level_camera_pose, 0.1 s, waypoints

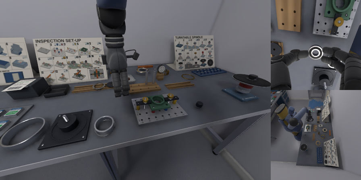R -68 226 331, -1 100 0, 29 0 -96, 37, tips 0 -32 159, 15 27 160, -15 27 160. Base. Head -3 34. Camera 317, 0 56 83, 100 0 0
R483557333499600500529500404037t500500500i500500500m500500500 B500500500 E500500

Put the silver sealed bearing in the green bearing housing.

R495555331500600500530500404022t500506498i500494497m500495498
